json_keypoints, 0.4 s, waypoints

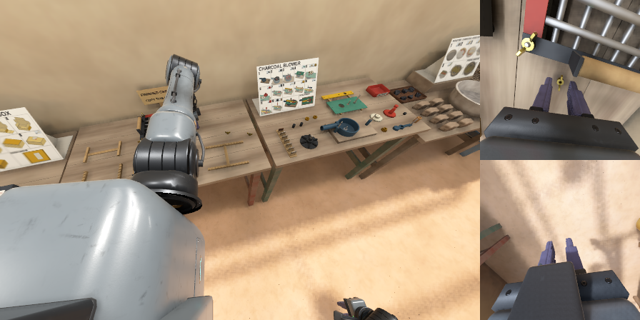R 554 -130 771, 0 0 -100, 0 -100 0, 24. L -49 825 858, 0 0 -100, -28 96 0, 31. Base. Head 85 58. Camera 166 69 1607, 5 53 -85, 100 -9 0
{"right": {"points": [554.0, -129.3, 890.7, 554.2, -108.0, 770.6, 554.3, -151.8, 770.8]}, "left": {"points": [-49.0, 824.9, 978.1, -56.5, 849.3, 858.1, -42.3, 800.4, 858.1]}, "base": [0.0, 0.0, 0.000], "head": [1.482, 1.011]}

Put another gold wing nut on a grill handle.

{"left": {"points": [-49.5, 826.4, 955.2, -57.5, 852.2, 835.2, -42.5, 800.5, 835.2]}}
